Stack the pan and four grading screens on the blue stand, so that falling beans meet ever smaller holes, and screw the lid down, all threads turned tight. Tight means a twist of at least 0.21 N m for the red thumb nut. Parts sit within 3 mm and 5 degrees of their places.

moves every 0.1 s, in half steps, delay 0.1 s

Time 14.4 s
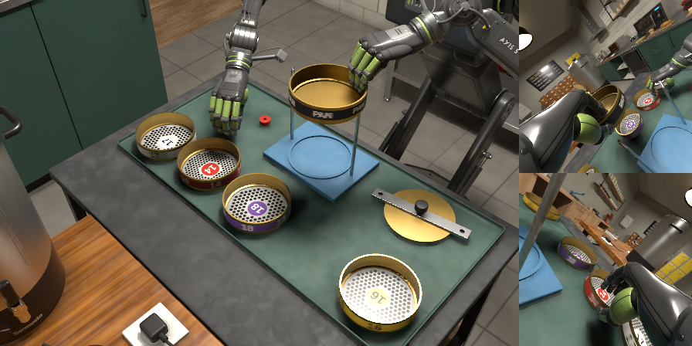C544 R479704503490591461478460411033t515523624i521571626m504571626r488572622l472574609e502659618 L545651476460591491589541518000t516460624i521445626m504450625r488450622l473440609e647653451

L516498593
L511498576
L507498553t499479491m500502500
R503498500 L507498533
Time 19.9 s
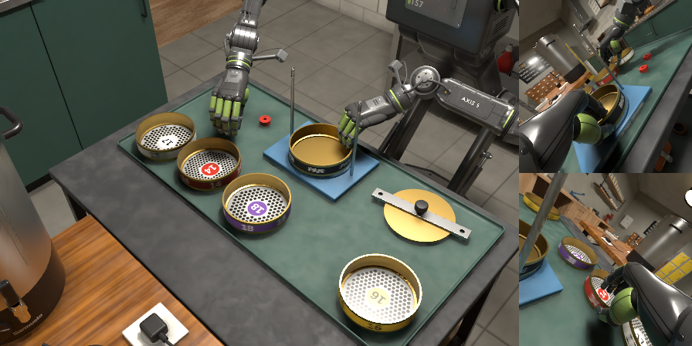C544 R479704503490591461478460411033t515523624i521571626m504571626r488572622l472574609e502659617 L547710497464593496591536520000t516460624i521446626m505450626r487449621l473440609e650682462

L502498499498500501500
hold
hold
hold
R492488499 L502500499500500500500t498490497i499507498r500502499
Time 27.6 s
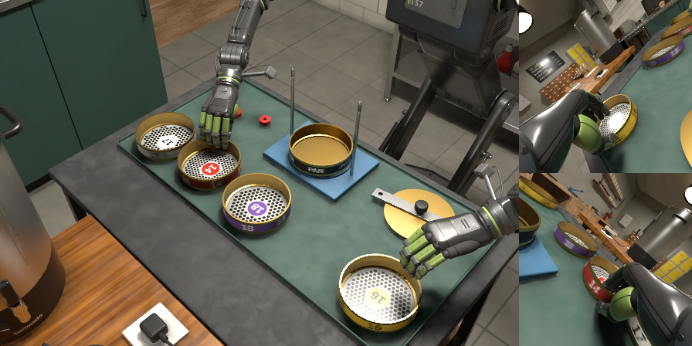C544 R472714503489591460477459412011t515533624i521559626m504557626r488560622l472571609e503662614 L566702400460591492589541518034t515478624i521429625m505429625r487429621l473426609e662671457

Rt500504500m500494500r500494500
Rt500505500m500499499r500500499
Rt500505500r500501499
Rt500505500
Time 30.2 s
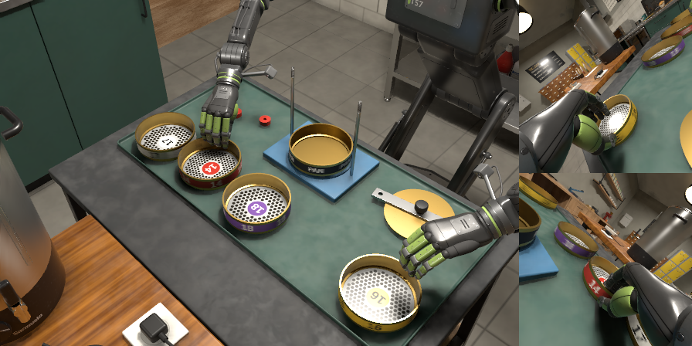C544 R472714502489591461477459412000t516542623i521557625m504554625r487557621l473569609e503662614 L566702400460591492589541518034t515478624i521429625m505429625r487429621l473426609e662671457

R501476502e496484501
R501462502
R507442502t499514494i500492497m500494497r500499500
R517428502t499516493i500490496
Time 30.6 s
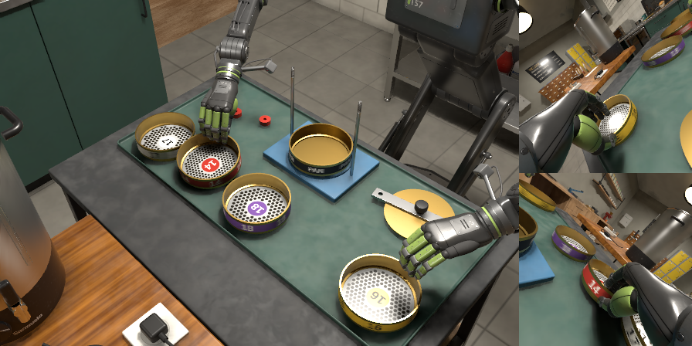C544 R472709503489591461477459412000t516541624i521558625m504554625r488557621l473569609e502660614 L566703400460591492589541518034t515478624i521429625m505429625r487429621l473426609e663672457

R530414502t499518492i500489496m501493497r500498499l500499500
R542404501r500497499
R549398504
R551398505
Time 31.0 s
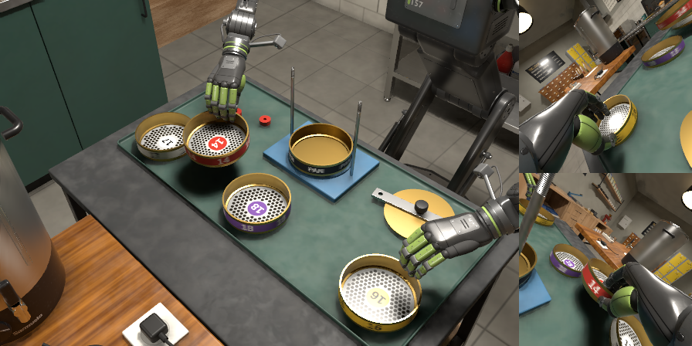C544 R479691503489591461477459412000t516542623i521557625m505554625r488557621l473569609e501654618 L566702400460591492589541518034t515478624i521429625m505429625r487429621l473426609e663671457

R549400506e496464508
R551402505e496458501
R558406504
R568412507
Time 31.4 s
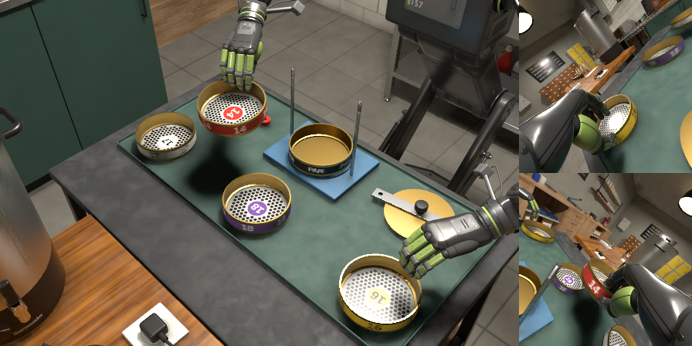C544 R490670503489591461477459412000t516542623i521557625m505554625r488557621l473569609e501646620 L566703400460591492589541518034t515478624i521429625m505429625r487429621l473426609e662672457

R579420508
R588434506
R596448507
R603462509
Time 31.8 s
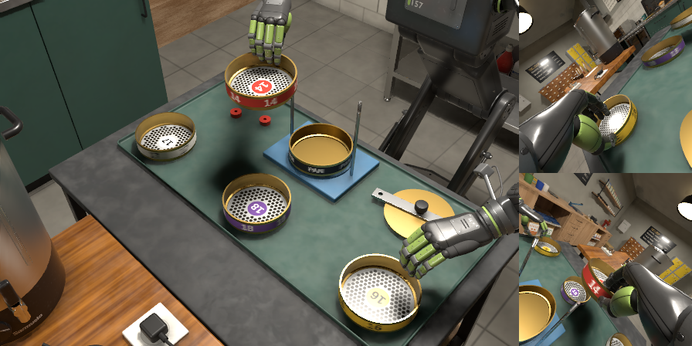C544 R507655504489591461477459412000t516542623i521557625m505554625r488557621l473569609e500640618 L566702400460591492589541518034t515478624i521429625m505429625r487429621l473426609e663672457

R607478508e499480464
R606490506497498500500e500482462
R593498507t498517493m500493496r500497499
R576502508
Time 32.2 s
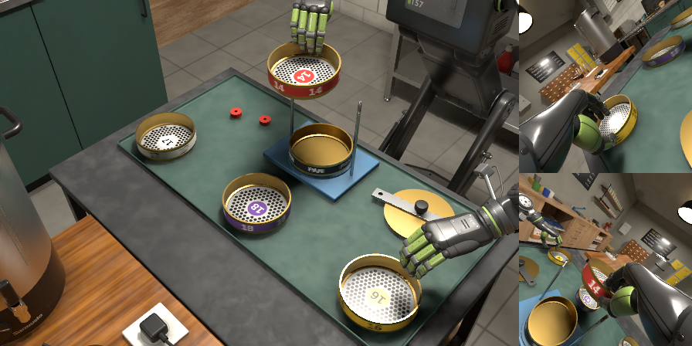C544 R530651505490591460477459412000t516542623i521557625m505554625r488557621l473569609e500636611 L566702400460591492589541518034t515478624i521429625m505429625r487429621l473426609e662671457

R552500507
R532498505
R514496504
hold
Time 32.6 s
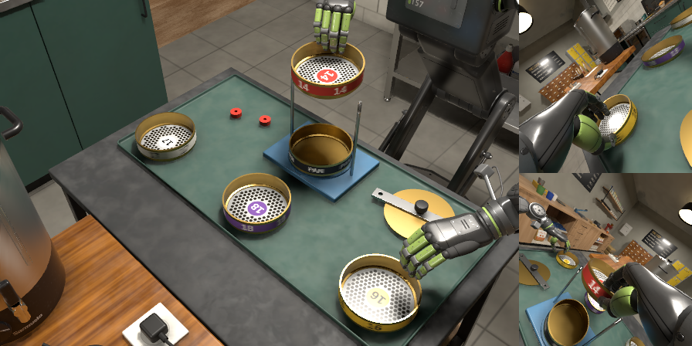C544 R539652506490591460477459412000t516541623i521557625m504553625r487557621l473569609e500635604 L566703400460591492589541518034t515478624i521429625m505429625r487429621l473426609e662671457

hold
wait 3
R498498504
hold
Rt498516493i499490496r501497498l501499500
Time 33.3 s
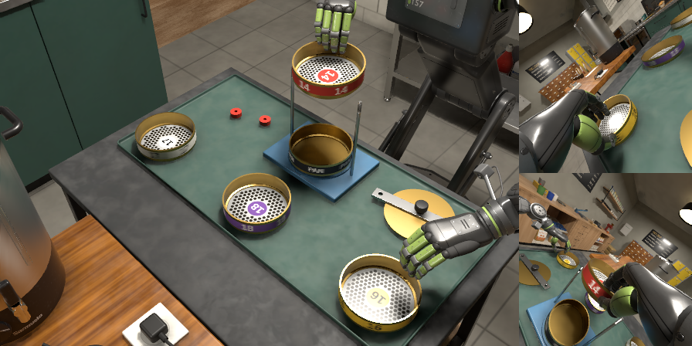C544 R540652506490591460477459412000t516541623i521557625m504553625r487557621l473569609e500635604 L566703400460591492589541518034t515478624i521429625m505429625r487429621l473426609e662671457

hold
hold
R498510504493500504500
R497528505487500506500r500499499
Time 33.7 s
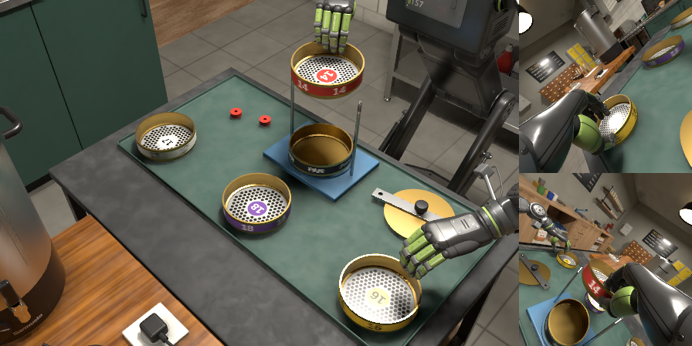C544 R539652506490591460477459412000t516541623i521557625m504553625r488556621l474568609e500635604 L566703400460591492589541518034t515478624i521429625m505429625r487429621l473426609e662671457

R497554505487500506500
R495578504490500503500
R495592504e504566517
R499596506e507560515
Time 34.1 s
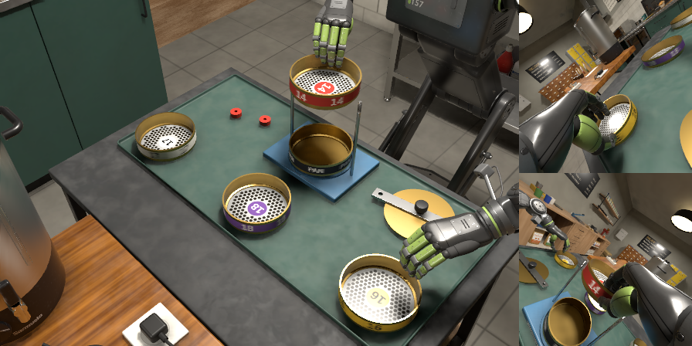C544 R538663506487587453479452415000t516541623i521557625m504553625r488557621l474568609e500645608 L566702400460591492589541518034t515478624i521429625m505429625r487429621l473426609e662671457

R501596504e510562512
R501596504e513564513
R499588506e514558514
R499574506e514546511
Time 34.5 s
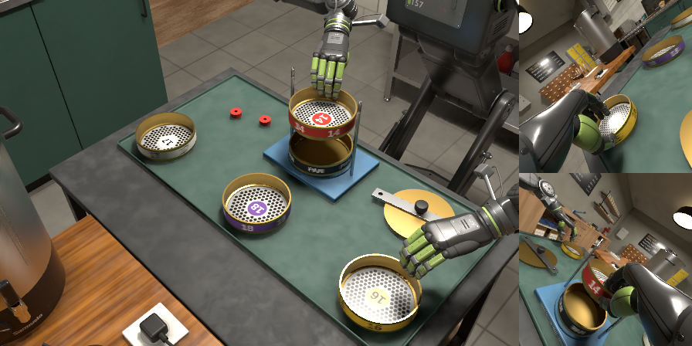C544 R538685506487587453479451415000t516541623i521557625m504553625r488557620l474569609e502659611 L566703400460591492589541518034t515478624i521429625m505429625r487429621l473426609e662672457

R501550504
R503528503
R501510502
hold
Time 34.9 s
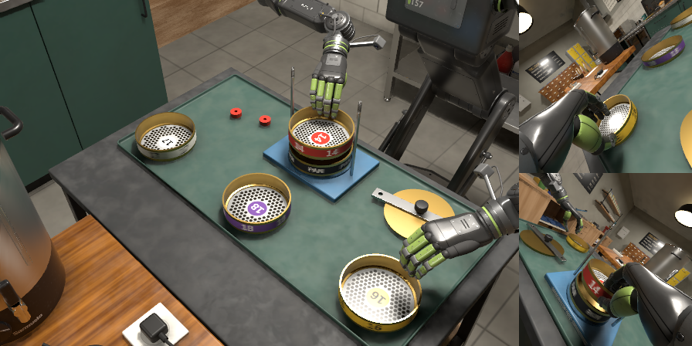C544 R538697506487587453479451415000t516541623i521557625m504553625r488557620l474569609e504666613 L566702400460591492589541518034t515478624i521429625m505429625r487429621l473426609e662671457

R500496503
hold
hold
R501498502496500501500
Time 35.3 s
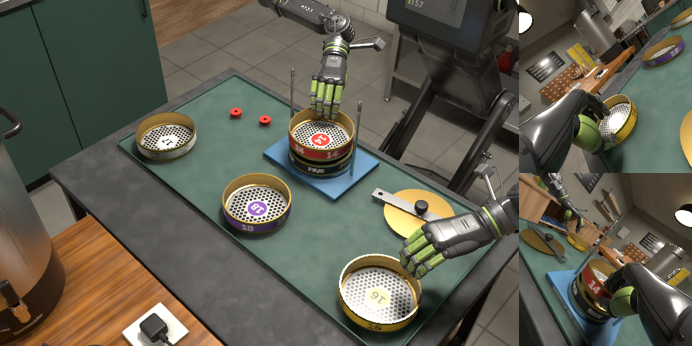C544 R538698506487587453479451415000t516541623i521557625m504553625r488557620l474569609e504666613 L566703400460591492589541518034t515478624i521429625m505429625r487429621l473426609e662671457

R501498502493500501500
R501502502492500499500
R500504500493500501500
R501506502496500501500t498515494i500491497r500499500l499499500
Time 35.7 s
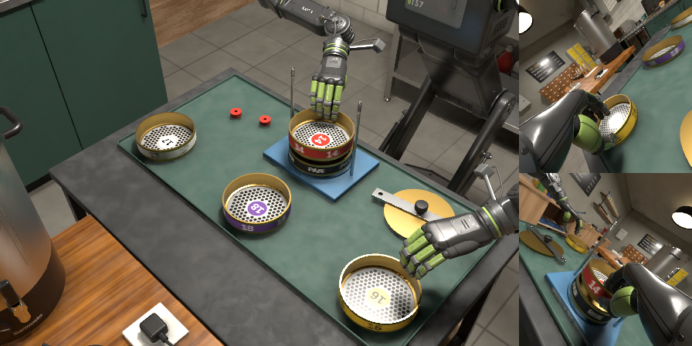C544 R538698506487586450479448417000t516541623i521557625m504553625r488557620l474568609e505668614 L566703400460591492589541518034t515478624i521429625m505429625r487429621l473426609e662671457

R501508502
R500508503
R501504504502500499500
R502502506504500499500
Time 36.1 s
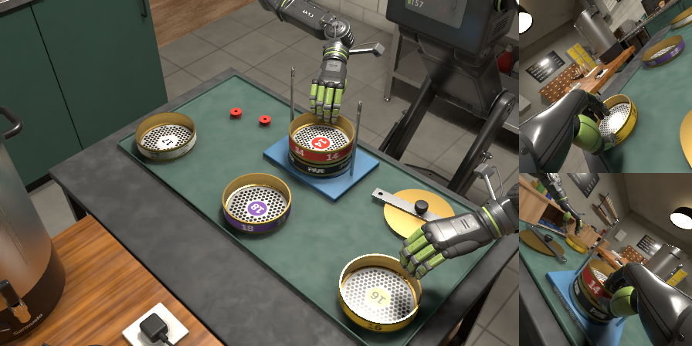C544 R538701506487585449479447418000t516541623i521557625m504553625r488557621l473568609e506670614 L566703400460591492589541518034t515478624i521429625m505429625r487429621l473426609e662671457

R502498506504500499500
R502498506506500498500
R501498504504500499500
R500498503503500500500
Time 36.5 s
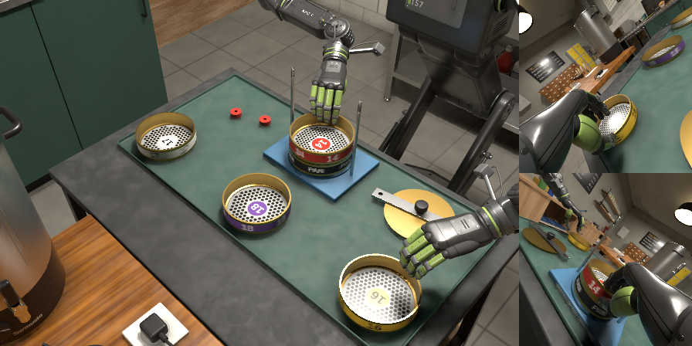C544 R539701506489587453478451415000t516541623i521557625m504553625r488557621l473568609e505669613 L566703400460591492589541518034t515478624i521429625m505429625r487429621l473426609e662671457

R500498500
Rl500498499
R500498500496500501500
hold
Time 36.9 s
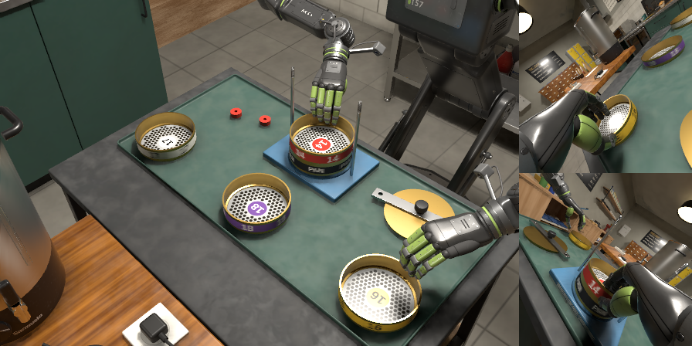C544 R539702506489588454478453415000t516541623i521557625m504553625r488557621l473568609e505668612 L566702400460591492589541518034t515478624i521429625m505429625r487429621l473426609e662671457

hold
R500498503500500500500t498511496i499493498m500495498l500499500 L501516504499498498500
Rt499504499i500498499m500498499l500499500 L501534504
Rt500499500i500501500m500501500r500501500l500501500 L500544503
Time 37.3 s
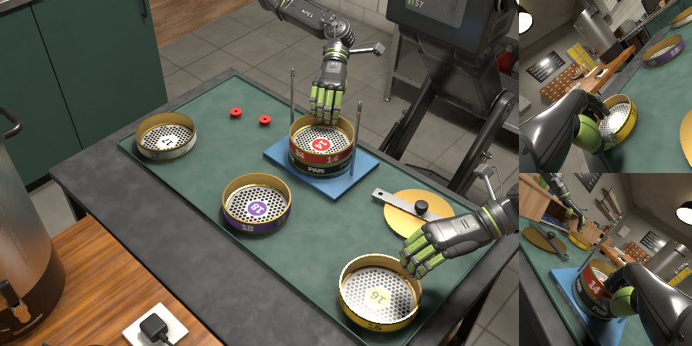C544 R539702506489588453478452415000t516541623i521557625m504553625r488557621l473568609e505669613 L566704400460591491589541518034t515478624i521429625m505429625r487429621l473426609e662672457

Rt500497500i500503500m500503500r500504500l500503500 L498542501
Rt500495500i500505500m500505500r500505500l500505500 L500536503
R500500503t499483500i500515500m500517500r500510500l500514500 L500524503
Rt499482500i500512500m500513500r500511501l499509500
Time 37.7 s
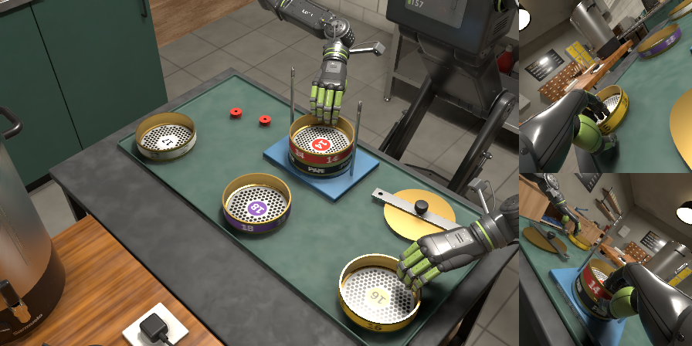C544 R539702506489588453478452415005t516538624i521560625m504556625r488560621l473570609e505669613 L566713400460591491589541519034t515478624i521429625m505429625r487429621l473426609e661676459

Rt499488500i500507500m500511500l499503500 L501502504
Rl500494500
L500498503
R501494502 Lt501497500i500504500m499504500r500505500l500505500
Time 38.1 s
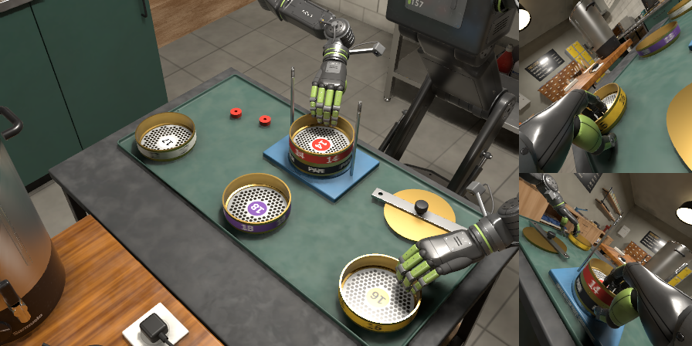C544 R539702506489588453478452415034t515522624i521572625m504571625r488571622l472577609e505669613 L566715400460591491589541519033t514477624i521429625m505429625r487429621l473426609e660677459

R501478502l500499500
R498460504 Li500504500m500504500r500505500l500505500
R487448519e487460516 Lt500497500i500504500m500505500r500505500l500505500
R471446537503500500500e486446540 Li500504500r500505500l500505500
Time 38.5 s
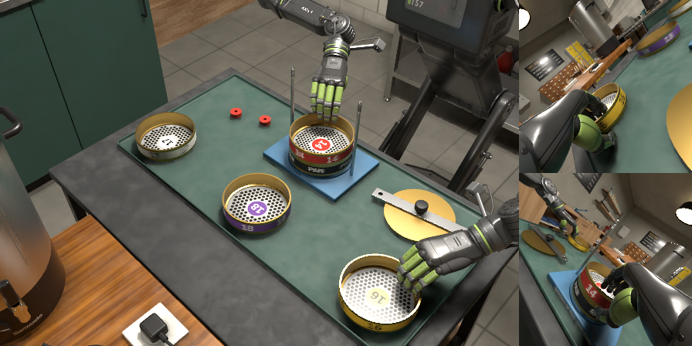C544 R539698506489588453478452415034t515522624i521571625m504571625r488571622l473574609e504667612 L566715400460591491589541519027t515475624i521433625m504433625r487433621l473431609e660677459

R450468556e495452576 Li500504500m500505500r500505500l500505500
R435494569502500499500e508462605 Lt500497500i500504500m500505500r500505500l500500499
R424508572502500499500e519464609 Li500504500m500505500r500505500l500499500
R419510566 Lt500497500i500504500m500505500r500505500
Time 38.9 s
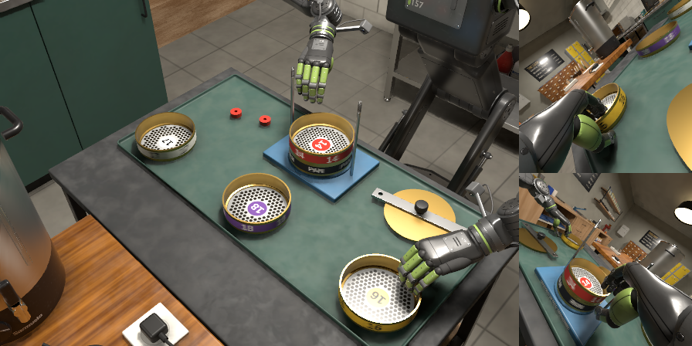C544 R529691516488588454478453415034t515522624i521571625m504571625r488571622l473574609e503657628 L566715400460591491590541518020t515472624i521437625m504438625r487439622l472435609e660677459

R411510552503500500500 Lt500497500i500504500m500505500r500505500
R405510539 Lt500497500i500504500m500505500r500505500
R400506522502500499500 Lt500496500i500501500m500505500r500503500
R398504511503500497500 Li500499500m500505500r500500499
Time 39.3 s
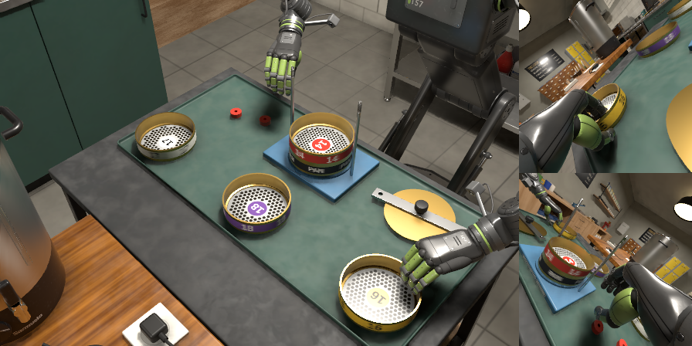C544 R510694528489589456478454414034t515522624i521571625m504571625r488571622l473574609e508650645 L566715400460591491589541519011t515469624i521441626m504444625r487445622l472434609e660677459

R397502504 Lt500497501i500499500r500499499
R403500499503500500500 Lt500497501m500501500
R426500498e485466476 Lt500496500
R452498501e488470479 Lt500494500
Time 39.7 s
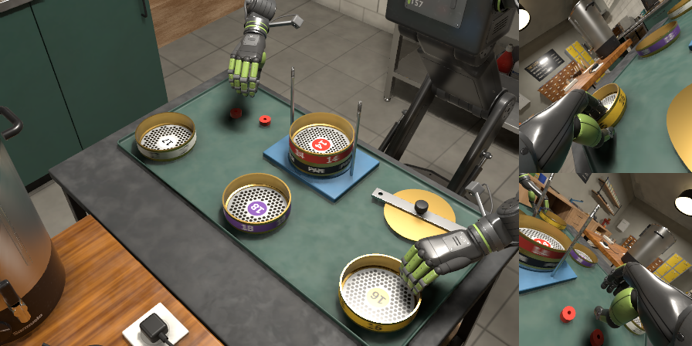C544 R488695529490590458477456413034t515522624i521571625m504571625r488571622l473574609e507644644 L566715400460591491589541519006t515465625i521441626m504448626r487444621l472434609e660677459

R466500502e492472481 Lt500494500e499498498
R468500502e494468479 Lt500495500
R466502502e494478479 Lt500496498i500503499m500503498l500501500e499500498
R460498502501502502500e496498483 Lt501488495i500507498m501506497r501501500
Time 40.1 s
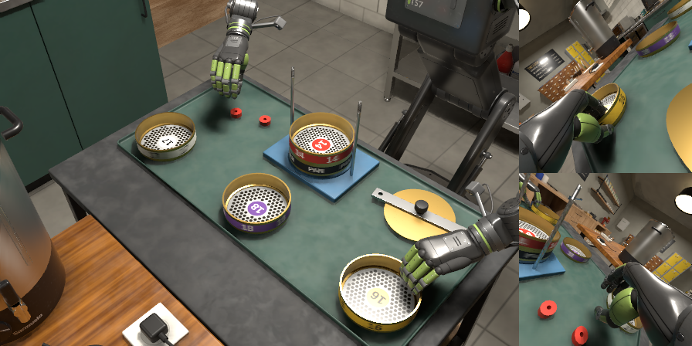C544 R479695529490590458478457413034t515522624i521571625m504571625r488571622l473574609e505637640 L566715400460591491589541519002t515460625i521441626m504447626r487444621l472434609e660677459

R449502500503500500500e494530489 Lt502481491i499511496m501508496r501503499l500502500
R437502502 Lt502479490i499511496m501508496
R429502504 Ll500502500
R414502503501500502500 Lt501481492m500508496l501502499
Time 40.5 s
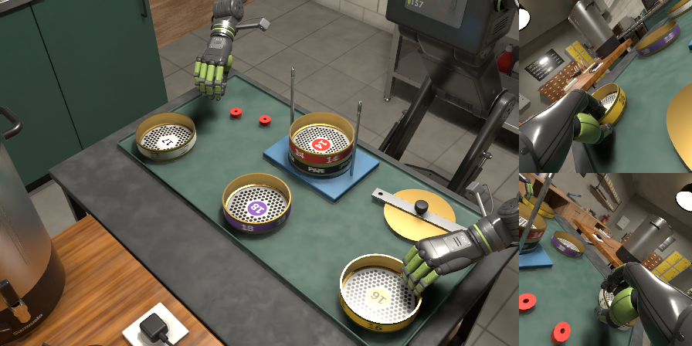C544 R467696529490591459477458412034t515522624i521571625m504571625r488571622l473574609e504642637 L566715400460591491590540519000t516458623i520443625m504448625r488445621l472435609e660677459

R408508501503500500500 Ll501502499
R413518498 Li500511496
R433526500 Ll499500500
R463528502
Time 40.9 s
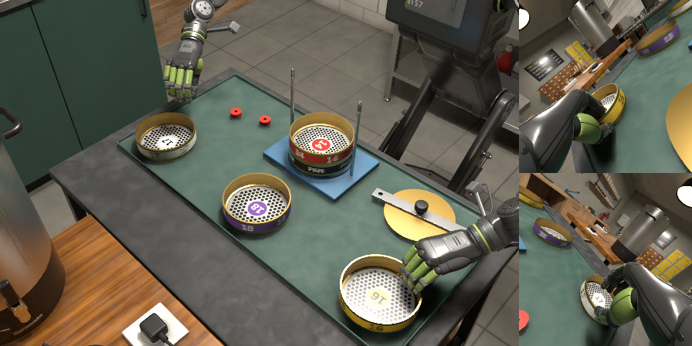C544 R448698529491591460477459412034t515522624i521571625m504571625r488571622l473574609e502651627 L566715400461591491590540518000t516458623i520443625m503448625r488445621l473436609e660677459

R485522504
R498512504
hold
Lt500483492i500510496l500501500
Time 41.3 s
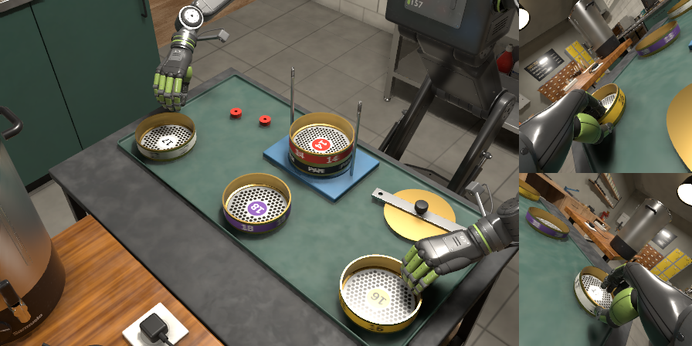C544 R443704529490591460477459412034t515522624i521571625m504571625r488571622l473574609e502656623 L566715400461591491590540519000t516458623i521443625m503448625r488445621l472436609e660676459

Lt499488495i500507497m501506497r500501500
L501496502500500500500
hold
R503496500 Lt498488495r500502499
hold
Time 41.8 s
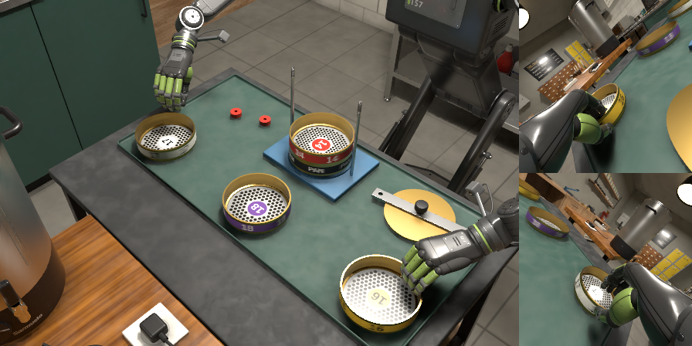C544 R443704529490591460477459412034t515522624i521571625m504571625r488571622l473574609e502656623 L566715400461592491590540519000t516458623i521443625m504448625r488445621l472436609e660676459

hold
L503494503
L503488503
L504478502
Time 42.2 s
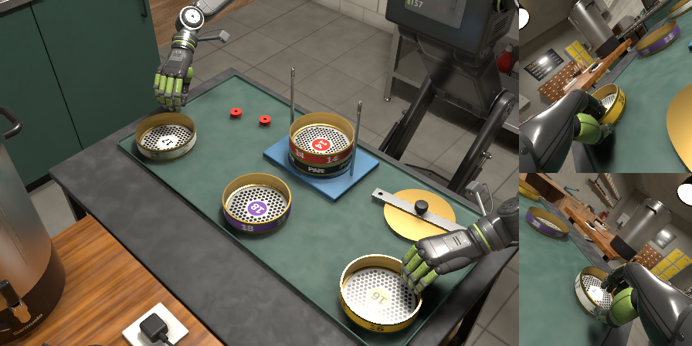C544 R443703529490591460477459412034t515522624i521571625m504571625r488571622l473574609e502655623 L566715400461592491590540519000t516458623i521443625m504448625r488446621l472436609e660676459

L503464503
L502446509t498487495
L501432514t498484494i499510497m501506497
L498422530t499482493m501507497
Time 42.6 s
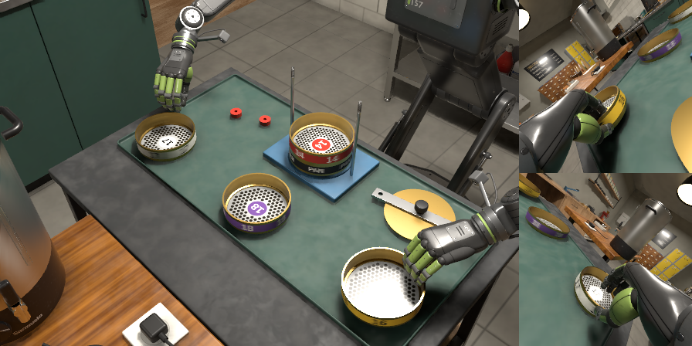C544 R443703529490591460477459412034t515522624i521571625m504571625r488571622l473574609e502655623 L566707401461592491590540519000t516459623i521442625m504449625r488446621l472436609e663674458

L494418546500500503500t499481492i499511496e528466490
L490414557e528462490
L488414561m500507496
L488414561
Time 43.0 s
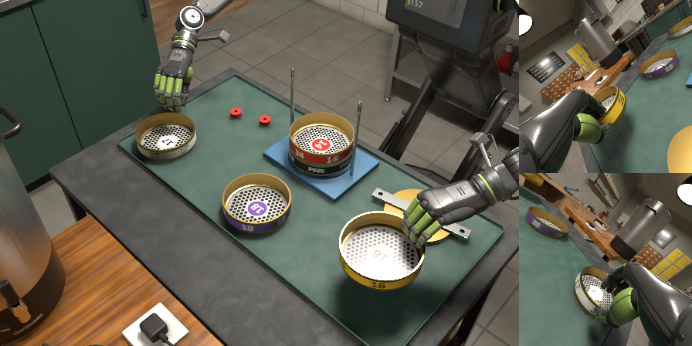C544 R443703529490591460477459412034t515522624i521571625m504571625r488571622l473574609e502655623 L565690411461591491590540519000t516458624i520443625m504449626r488446621l472436609e669666456

L490412560
L491408562
L491408562
L488416567
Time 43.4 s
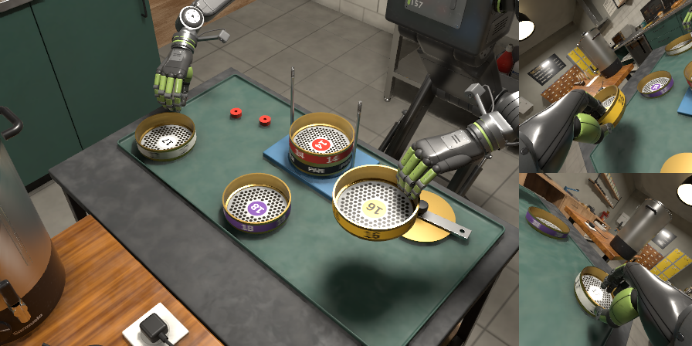C544 R443703529490591460477459412034t515522624i521571625m504571625r488571622l473574609e502656623 L562671424461591491589540519000t516458624i520443625m504449626r488446621l472436609e672660454

L485424574
L486434584t498482492
L486442591
L485454595500502503500
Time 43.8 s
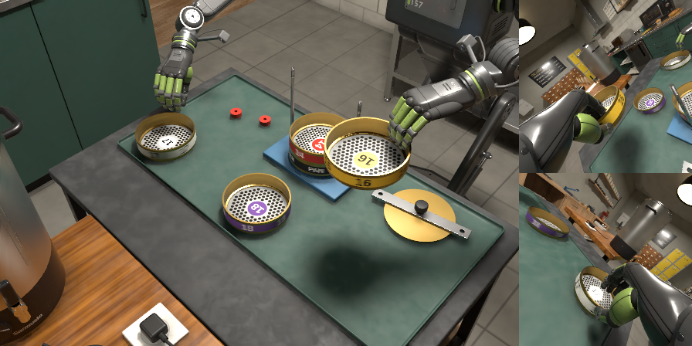C544 R443704529490591460477459412034t515522624i521571625m504571625r488571622l473574609e502656623 L559656440460591491589541519000t516458624i520443625m504449626r488446621l472436609e669655453

L482466598
L481482600e459492494
L481492603
L484498604
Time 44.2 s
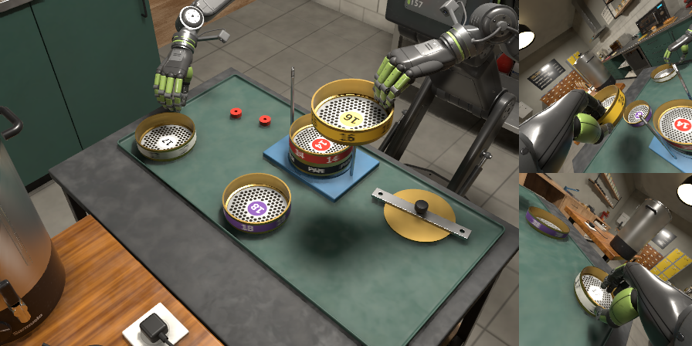C544 R443703529490591460477459412034t515522624i521571625m504571625r488571622l473574609e502655623 L555651461460591492589541518000t516458624i520443625m504449626r488446621l472436609e662654451

L485502605
L485502602
L486500597
L488498587t497483493r500502499l500501500
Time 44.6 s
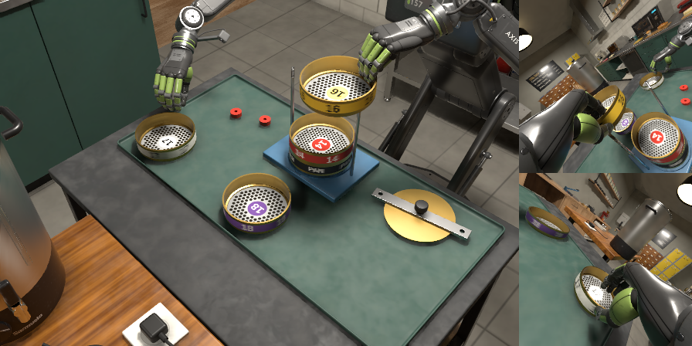C544 R443704529490591460477459412034t515522624i521571625m504571625r488571622l473574609e502655623 L551652483460591492589541518000t516458623i520443625m504449626r488446621l472436609e649654451

L490498570
L494498546
L497498528
L500498513
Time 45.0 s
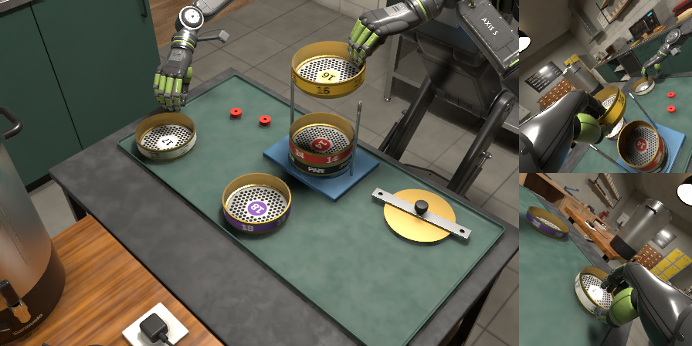C544 R443704529490591460477459412034t515522624i521571625m504571625r488571622l473574609e502655623 L548652497460591492589541518000t516458624i520443625m504449626r487446621l472437609e635654453

L504498505500500503500
hold
L504496499
hold
hold
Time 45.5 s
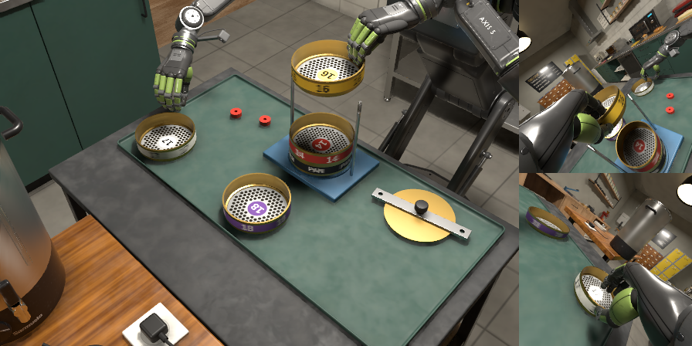C544 R443703529490591460477459412034t515522624i521571625m504571625r488571622l473574609e502655623 L548652498459591492589542519000t516458624i520443625m504449626r487446621l472437609e634654453

hold
L504498499498500501500
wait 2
L504496499
hold
L503506500498500504500
L500526503496500508500
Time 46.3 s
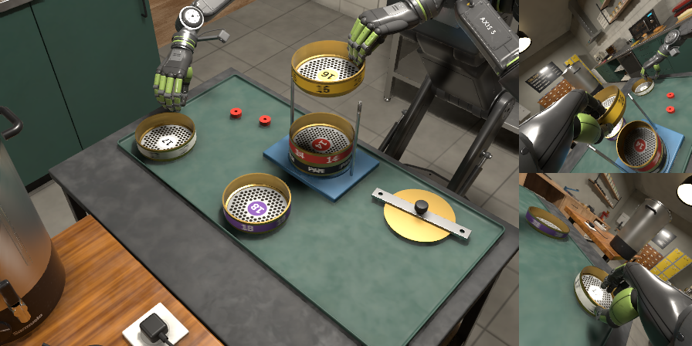C544 R443704529490591460477459412034t515522624i521571625m504571625r488571622l473574609e502655623 L548652497459591491589542518000t516458624i520443625m504449626r487446621l472437609e634654453

L500550503496500508500
L498574501e528550506
L500590500e533554509
L502594499500500503500t496483493i501510496l500501500e539558512
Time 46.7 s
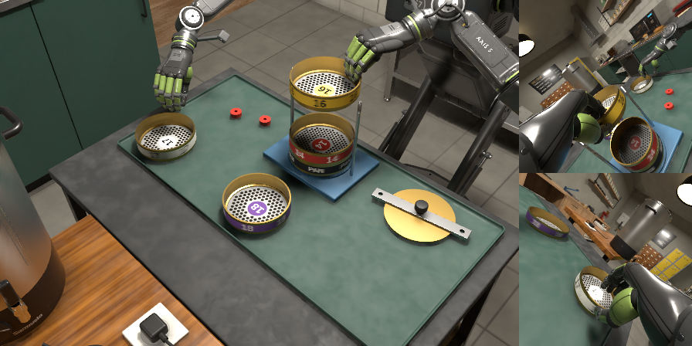C544 R443704529490591460477459412034t515522624i521571625m504571625r488571622l473574609e502655623 L547666498456589490588545518000t516458624i520443625m504449625r487446621l472437609e638662454

L504590499
L504580499
L503562500
L503540500
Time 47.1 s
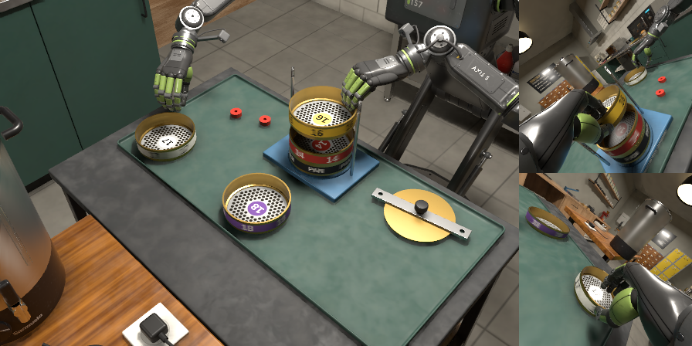C544 R443704529490591460477459412034t515522624i521571625m504571625r488571622l473574609e502655623 L547685497456589490587546517000t516459624i521443625m504449625r487446621l473437609e645673457

L503518500
L503504500
hold
hold
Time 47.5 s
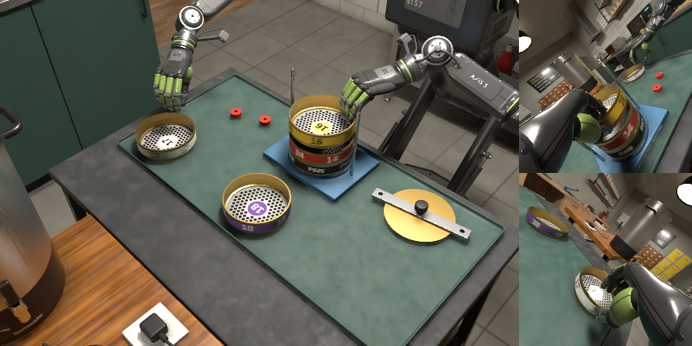C544 R443704529490591460477459412034t515522624i521571625m504571625r488571622l473574609e502655623 L547689497455589490587546518000t516459624i522443625m504449625r487446621l473437609e648677459

L503500500500500503500
L504504502501500504500
L506508501501500504500
L507510499499500506500
L504510499
